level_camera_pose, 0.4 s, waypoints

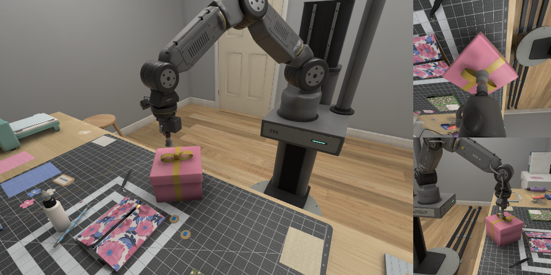R -120 316 514, 0 100 0, 46 0 89, 40. Camera 453, -2 50 87, 100 3 0
R470579379500600500546500589040

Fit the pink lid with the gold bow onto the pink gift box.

R478563384500600499547501589040
